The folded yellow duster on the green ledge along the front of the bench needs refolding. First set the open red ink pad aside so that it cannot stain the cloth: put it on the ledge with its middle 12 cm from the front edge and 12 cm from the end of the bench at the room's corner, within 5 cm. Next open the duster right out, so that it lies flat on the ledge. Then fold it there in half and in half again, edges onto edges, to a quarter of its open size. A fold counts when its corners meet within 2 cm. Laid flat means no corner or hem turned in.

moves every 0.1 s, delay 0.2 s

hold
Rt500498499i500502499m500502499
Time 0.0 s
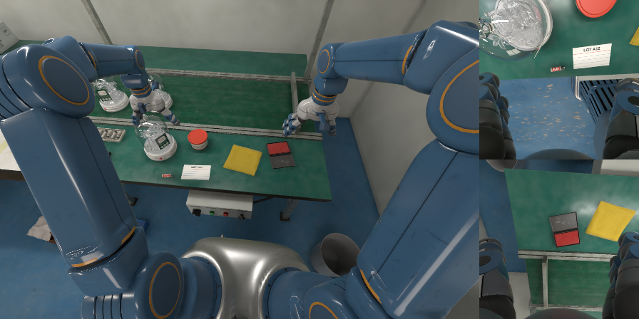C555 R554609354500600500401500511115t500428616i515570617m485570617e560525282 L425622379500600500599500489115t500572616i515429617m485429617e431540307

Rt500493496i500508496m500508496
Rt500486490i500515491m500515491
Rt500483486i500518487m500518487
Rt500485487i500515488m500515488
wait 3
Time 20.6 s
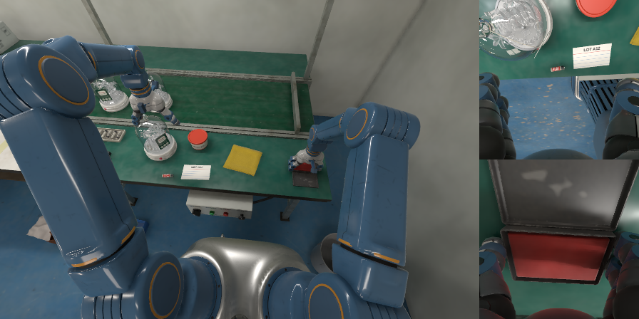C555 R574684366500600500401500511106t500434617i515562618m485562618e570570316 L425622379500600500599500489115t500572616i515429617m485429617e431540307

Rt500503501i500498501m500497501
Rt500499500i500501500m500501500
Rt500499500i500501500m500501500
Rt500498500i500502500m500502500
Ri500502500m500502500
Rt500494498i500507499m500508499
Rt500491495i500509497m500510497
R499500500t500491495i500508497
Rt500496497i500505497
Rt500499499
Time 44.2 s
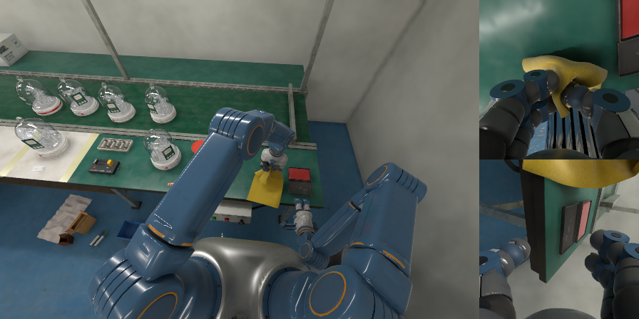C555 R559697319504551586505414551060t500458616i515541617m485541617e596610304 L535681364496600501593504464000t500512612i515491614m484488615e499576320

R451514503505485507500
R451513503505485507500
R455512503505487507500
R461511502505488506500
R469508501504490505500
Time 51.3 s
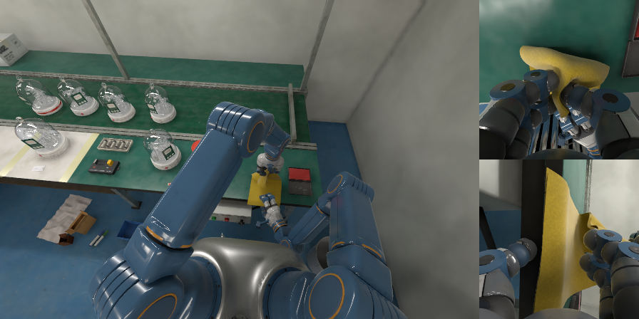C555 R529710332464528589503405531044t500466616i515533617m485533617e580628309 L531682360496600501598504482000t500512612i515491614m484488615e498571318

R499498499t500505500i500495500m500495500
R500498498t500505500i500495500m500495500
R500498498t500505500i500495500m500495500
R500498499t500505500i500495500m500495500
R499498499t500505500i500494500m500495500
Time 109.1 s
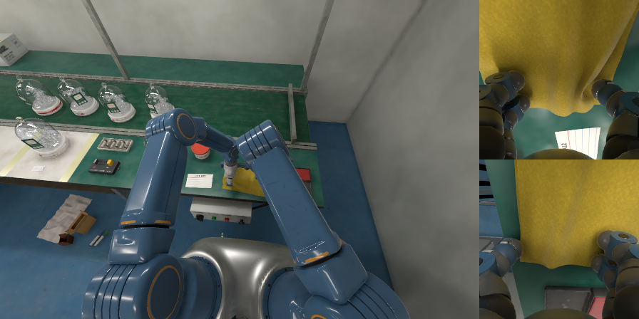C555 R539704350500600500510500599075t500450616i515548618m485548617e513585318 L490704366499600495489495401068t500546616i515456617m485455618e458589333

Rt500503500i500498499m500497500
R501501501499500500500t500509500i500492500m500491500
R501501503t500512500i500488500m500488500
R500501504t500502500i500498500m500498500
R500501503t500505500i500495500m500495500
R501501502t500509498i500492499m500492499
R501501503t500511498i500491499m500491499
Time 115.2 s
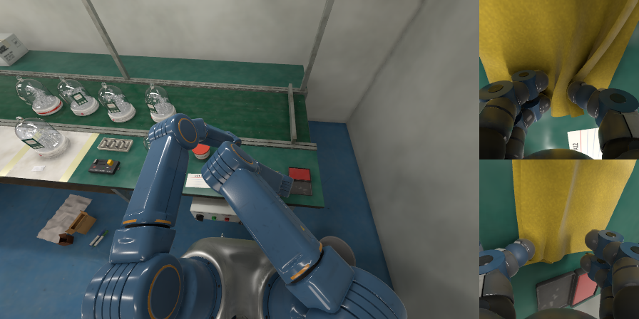C555 R540701351505590544510456589050t500463616i515535617m485535617e494591307 L490704371499600494489494401018t500520614i515481616m485479616e458593334

R500509505489500501500t500486501e528485518
R500510505486500502500e540481522
R500510504485500502500t500486500e550481523
R500509504488500501500e548488519
R500508505491500501500e533498512
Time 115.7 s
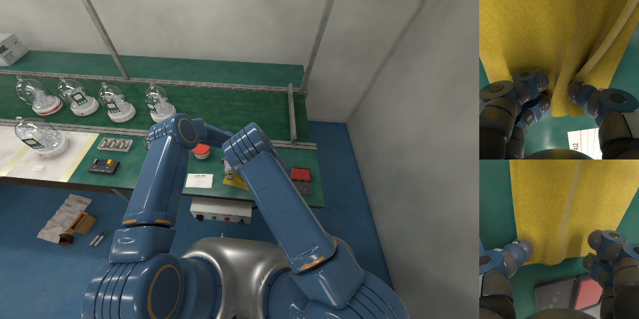C555 R540702353503597525510475596056t500460616i515539617m485539617e512580316 L490704371499600494489494401017t500520614i515481616m485479616e458593334

R500508504492500501500t500489501e513508506
R500508504492500501500e493517501
R500508503491500501500t500494501e485520498
R500508501493500501500t500497501
R500506500495500500500t500500501
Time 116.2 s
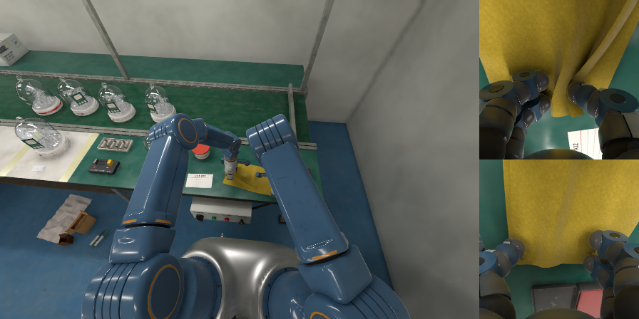C555 R540704355500600507511493599065t500452616i515539617m485539617e516584319 L490704371499600494489494401017t500520614i515481616m485479616e458593334

R500505499t500502501
Rt500497500m500499500
Rt500502500i500497500m500497500
Rt500504500
Rt500504500
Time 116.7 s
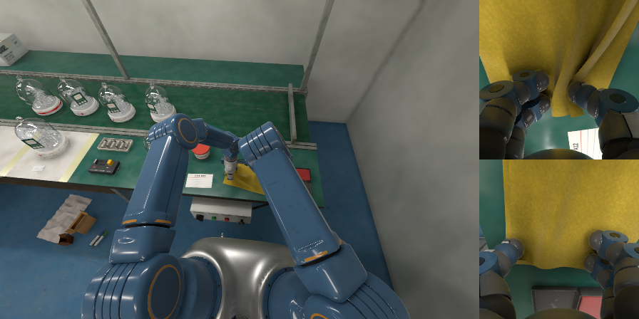C555 R540704355500600501511499599065t500451616i515539617m485539617e514587318 L490704371499600494489494401017t500520614i515481616m485479616e458593334

Rt500505500i500497500m500497500
hold
Ri500497500m500497500
R500503501500500500500t500505500
R500502500498500500500i500497500m500497500
Rt500505499
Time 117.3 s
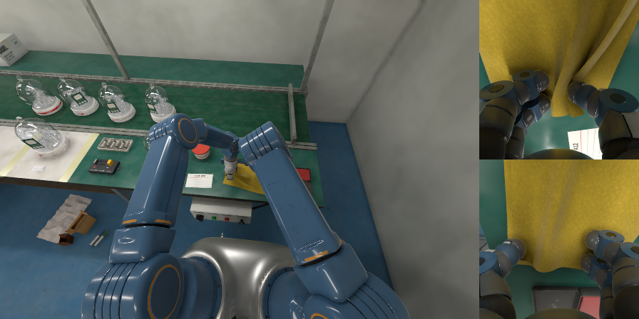C555 R540705355500600501511499599058t500454616i515535617m485535617e514587318 L490704371499600494489494401017t500520614i515481616m485479616e458593334

R499501499i500497500m500497500
Rt500502500 L500500500
hold
hold
R500501500498500501500t500502500i500498500m500499500
R500501501497500501500t500504499i500496499m500497499
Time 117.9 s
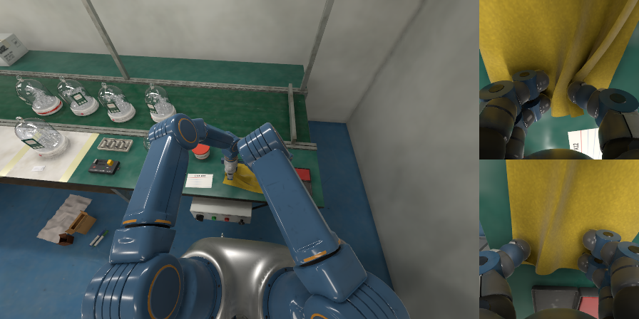C555 R540704355500600499511500599051t500459616i516532617m485532617e514587318 L490704371499600494489494401017t500520614i515481616m485479616e458593334

R500500502497500500500t500506499i500495499m500495499
R500500503497499500500t500506499i500495499m500495499
R500500504496499501500i500495499
R500499504495500501500t500504500i500496500m500496500
R500499504495500500500t500504500i500496500m500497500
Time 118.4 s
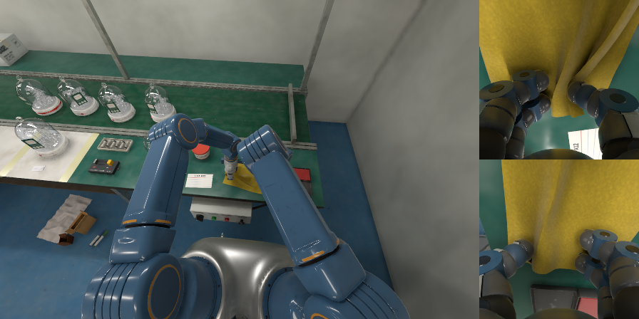C555 R540704356499600494510506599041t500464615i516528616m484527616e514591318 L490704371499600494489494401017t500520614i515481616m485480616e458593333

R500500503495500500500m500497500
R501499503495500501500t500503500i500496500m500497500
R501499503495500501500t500503500m500497500
R500500502496500500500t500503499i500496499m500497499
R500500501497500500500t500503499m500497499
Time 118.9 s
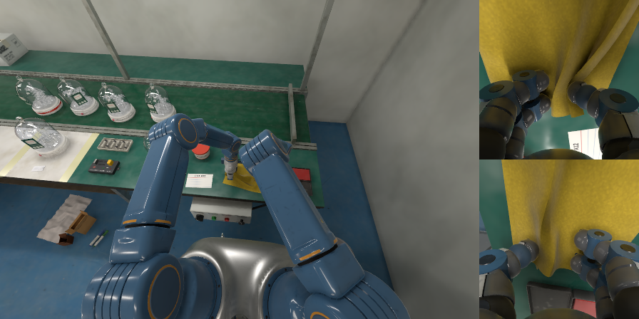C555 R540704359498599485510516598032t500468615i516523616m484523616e516596319 L490704371499600494489494401017t500520614i515481616m485480616e458593333

Rt500503499i500497499
Rm500498500
hold
Rm500498500
Rt500501500i500499500
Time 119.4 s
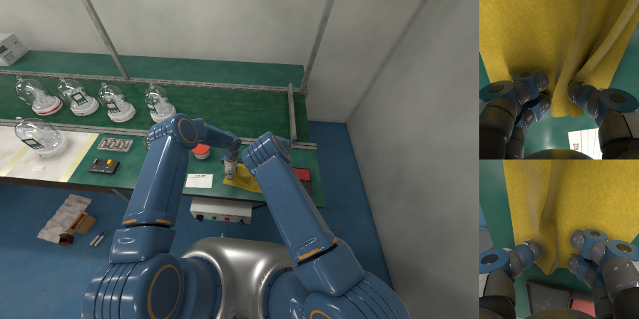C555 R541704359498598481510519598025t500472614i516519615m484519615e516597319 L490704371499600494489494401017t500520614i515481616m485480616e458593333

Rt500503499i500497499m500497499
R500499501501500500500t500510497i500492497m500492497
R500500501502500500500t500516493i500487494m500487494
R500500502503500500500t500514493i500488494m500488494
R501500502504500499500t500511494i500490495m500490495
R500500502505500499500t500493507i500506506m500506506
R500500502505500500500t500492508i500507507m500506507
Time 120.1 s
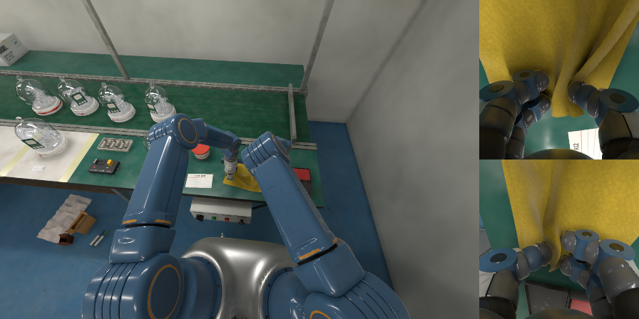C555 R541704360498599484510516598000t500486608i516508611m484508611e516596319 L490704371499600494489494401017t500520614i515481616m485480616e458593333

R501500503504500500500t500488507i500506506
R500500503504500500500i500500506m500499506
R500500502504500499500i500497504m500496503
R500500501504500499500i500494502m500495502
R500502502503500500500i500495500
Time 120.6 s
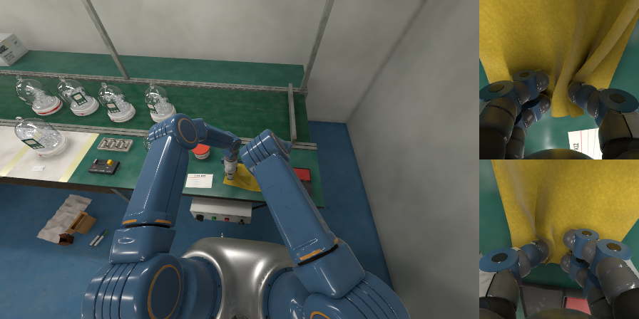C555 R541704361499600493510507599012t500476615i516513618m484510618e515593319 L490704371499600494489494401017t500520614i515481616m485480616e458593333

R500502502502500500500i500496499
Rm500499500
R500501500
Rm500499499
Rm501498499
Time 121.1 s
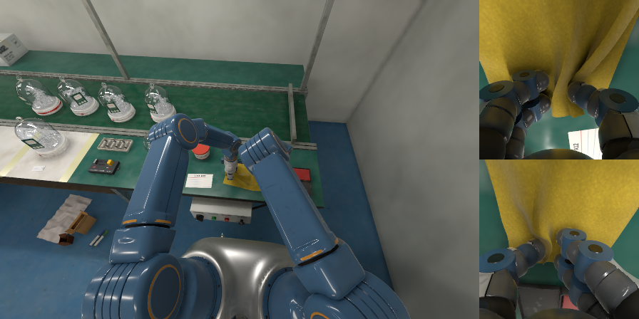C555 R541704362500600497510503599008t500475616i515506619m484504618e515592319 L490704371499600494489494401017t500520614i515481616m485480616e458593334

R500500500t500503499i500501500m501496497
Rt500511495i500494496m500490493
Rt500517490i500487491m500484488
Rt500518489i500485490m500485488
Rt500513492i500489493m500488491
hold
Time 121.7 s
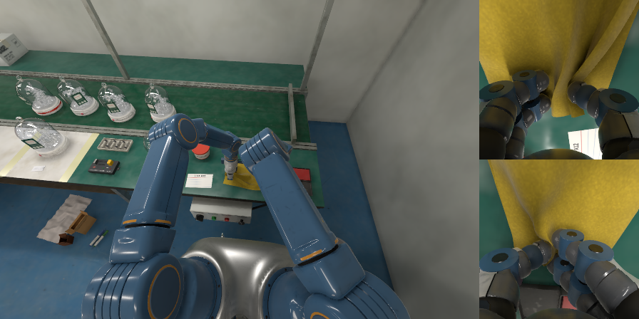C555 R541704362500600497510503599000t500483612i516500615m483496613e515593319 L490704371499600494489494401017t500520614i515481616m485480616e458593333

Ri498491494
Rt500512493i498490493
hold
hold
hold
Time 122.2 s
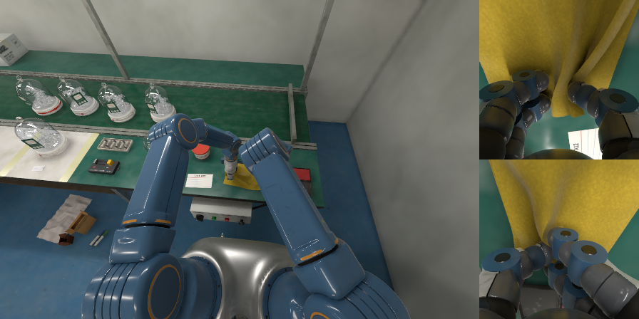C555 R541704362500600497510503599000t500485611i519497613m481494611e515593319 L490704371499600494489494401017t500520614i515481616m485480616e458593333

hold
Rt500511493
hold
R500498500
R500490501
R500484501
R501483501
R500486501
R500492500
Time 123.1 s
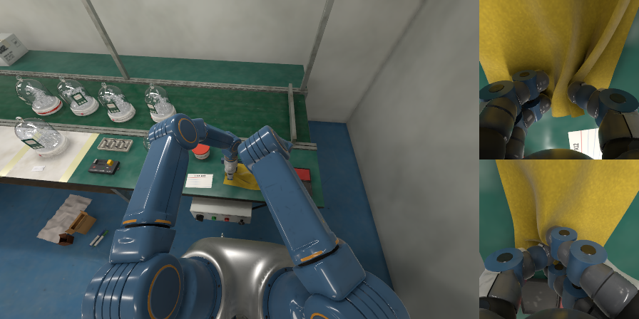C555 R541700363500600497510503599000t500486611i519496613m480494611e514588318 L490704371499600494489494401017t500520614i515481616m485480616e458593333

hold
hold
hold
L500500501498500500500
L500499502496500500500t500495498i500504499m500504499
L500499502497500500500t500488494i500509496m500509496
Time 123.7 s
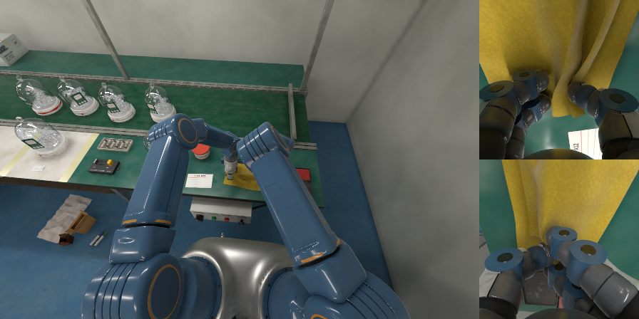C555 R541697363500600497510503599000t500486611i519496613m480494611e514587318 L490704371499600494489494401017t500520614i515481616m485480616e458594333

L500500502498500501500t500484490i500513493m500514493
L501500502t500486491i500512493
L501500502t500491494i500509495m500509495
L500499503502500499500t500495498m500506498
L500499502504500499500t500495498
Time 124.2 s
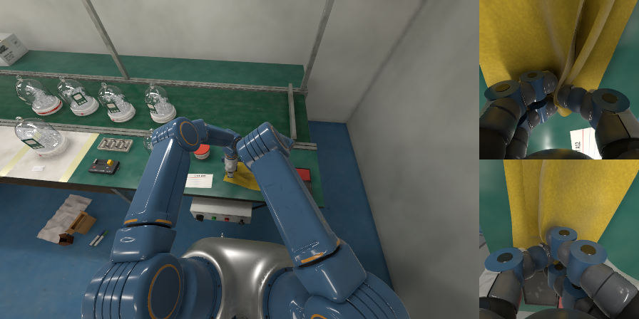C555 R541697363500600497510503599000t500486611i519496613m480494611e514587318 L491704373498599489489489401000t500508608i515490612m485490611e459597333

L500500502504500500500i500507497
L500500501503500500500t500494496m501505497
Li500508496m501506497
L500500500t500493495
Lm501506496
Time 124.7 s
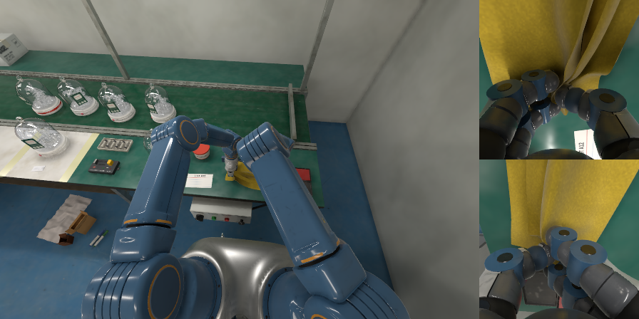C555 R541697363500600497510503599000t500486611i519496613m480494611e513587318 L490704374499600495489495401000t500507609i516491613m484491612e458595333

Li499507495m501506496
L500500500i498508495
Lt500493495
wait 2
Lm501507496
L500496500t500492495
L500488501
L500483501
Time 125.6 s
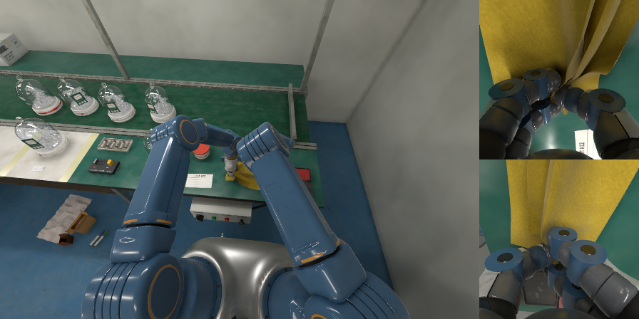C555 R541697363500600497510503599000t500486611i519496613m480494611e514587318 L491704374499600495489495401000t500507609i517492613m484492613e458594333

L500483501t500492494i498509494m501508495
L500487501
Lt500492494
Lm502508495
hold
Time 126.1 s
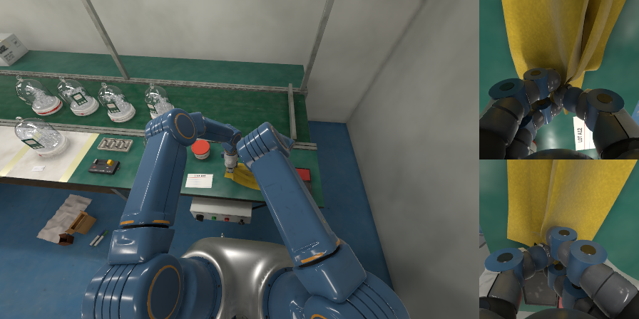C555 R541697363500600497510503599000t500486611i519496613m480494611e514587318 L491697375499600495489495401000t500506610i517492613m483492613e457589333

hold
Lt500492493
L500501499501500500500t500494495i498506496m502505496
L500505496504500500500t500506502i498495501m502494501
L499507495t500519506i498483504m502483504
L500507494498500500500t500523506i498479504m502478505
L500507494496500500500t500521505i498479504
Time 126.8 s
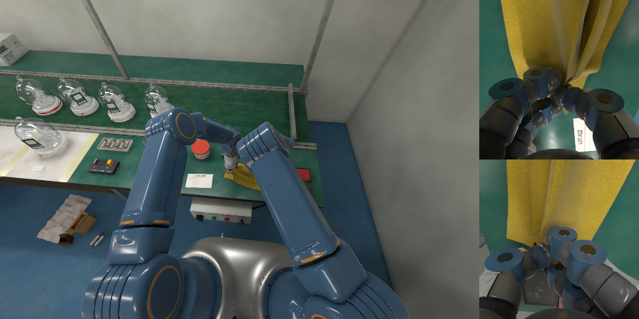C555 R541697363500600497510503599000t500486611i519496613m480494611e514587318 L491699374499600498489498401000t500510611i517490614m484489613e458588333

L499506495t500514502i499486502m501487502
L499504496499500500500
L500503497i500497500
L500502498
L500502499m500499500
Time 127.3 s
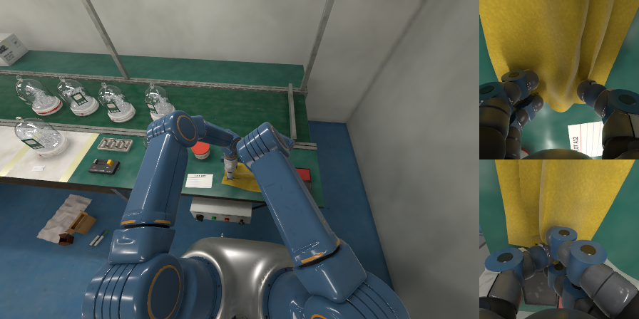C555 R541697363500600497510503599000t500486611i519496613m480494611e514587318 L490702372499600494489494401039t500531616i515470617m485470617e458591333

L500501499
hold
L500500499
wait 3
L500500499
Le507497500
Le513493499
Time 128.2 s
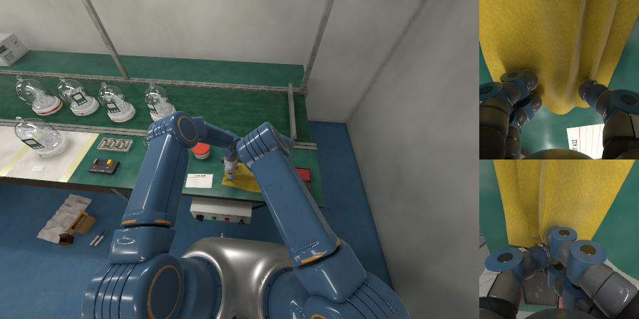C555 R541697363500600497510503599000t500486611i519496613m480494611e514587318 L490703371499600494489494401040t500532616i515470617m485469618e458591333

Le515493499
L500499499502500500500e514490498
L499497496507500499500
L498496492512500499500
L497495490515500499500
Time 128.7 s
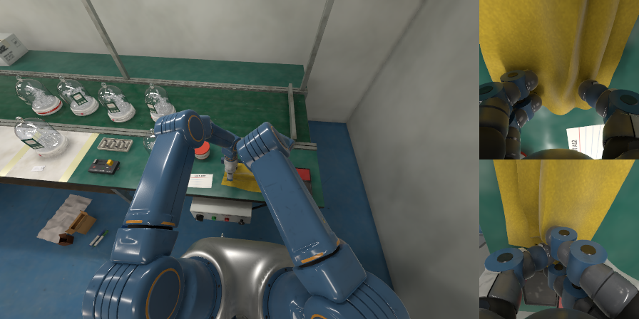C555 R541697363500600497510503599000t500486611i519496613m480494611e514587318 L490702371499600497489497401040t500532616i515470617m485469618e465585332

L498496490515500498500
L499497490514500498500
R500498503502500500500 L498499492512500499500
R500493509504500500500 L498503495
R500489516506500500500 L499505498502500500500
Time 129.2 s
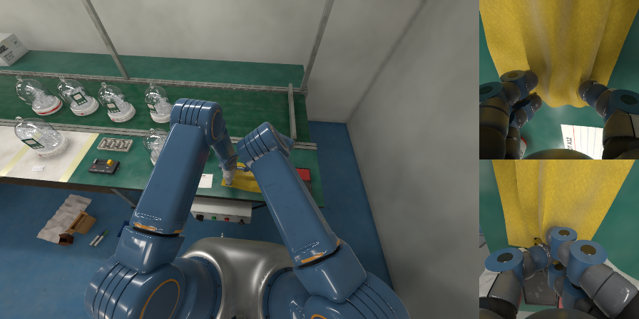C555 R541697363500600497510503599000t500486611i519496613m480494611e514587318 L489701366503597523489523403040t500532616i515470617m485469618e485575326

R499489522507500499500
R500491525507500499500 L500501500
R501494526508500499500e508501504
R502497526508500499500e508502503
R501500526508500500500e506508503
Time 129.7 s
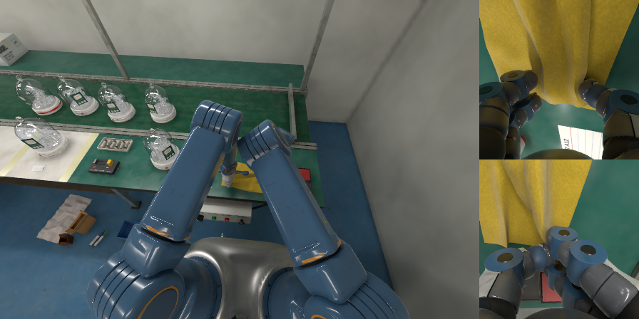C555 R541692374501600509510491599000t500486611i519496613m480493611e515585318 L489702365503596527489527404040t500532616i515470617m485469618e488576325

R501505526509500500500e506512503 Lt500501500
R501509525510500499500e507514504
R501512524510500499500
R501515520509500499500
R500516517509500499500
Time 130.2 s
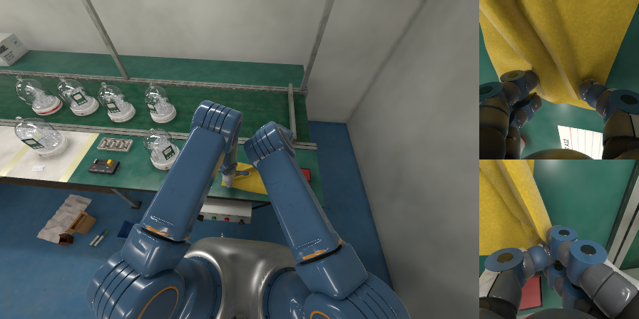C555 R542695388502597525510475596000t500487611i519496613m480493611e519593320 L489703365503596526489527404040t500532616i515470617m485469618e488577325

R500513512507500499500
R500509507505500500500
R500503504
R500500501
hold
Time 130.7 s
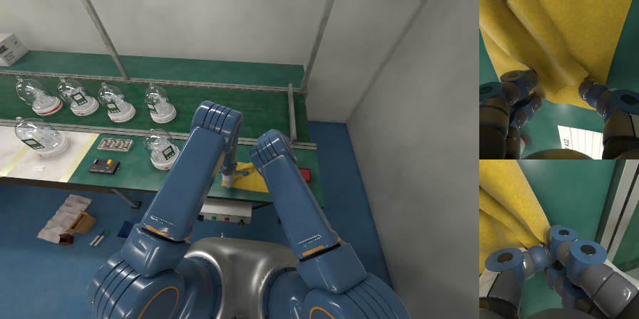C555 R542702395503593537510463592000t500487611i519496613m480493611e522599321 L489703365503596526489527404040t500532616i515470617m485469618e488577325

hold
hold
R506500500
R511501501 Lt500501501
R512501501
R510501501
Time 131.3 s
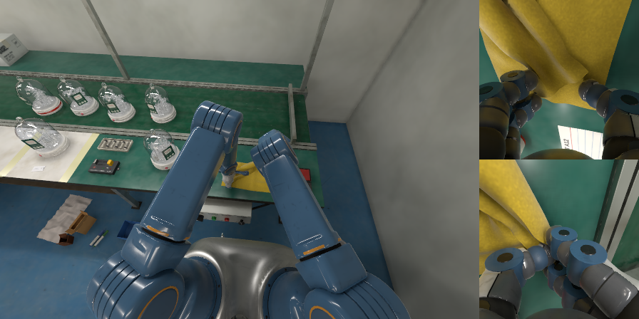C555 R544702396503593537510463592000t500487611i519496613m480493611e524599321 L489703365503596526489527404040t500532616i515470617m485469618e488577325

hold
hold
hold
hold
Rt500508495i496495496m502496496 Lt500502500
Rt500498500i496510503m503511504
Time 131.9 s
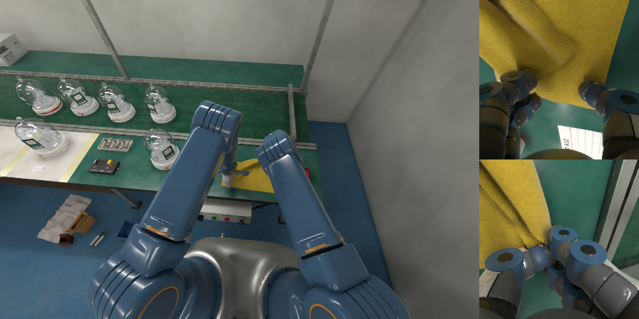C555 R547702396503593537510463592000t500487611i519496613m480493611e525600322 L489703365503596526489527404040t500532616i515470617m485469618e488577325

Rt500486504i496529507m502530507
Rt500481505i496533504m505534507
Rt500480505i497531502m506534504
Rt500489502i499518500m503520501
Ri499510500m501513500
Rm500506500
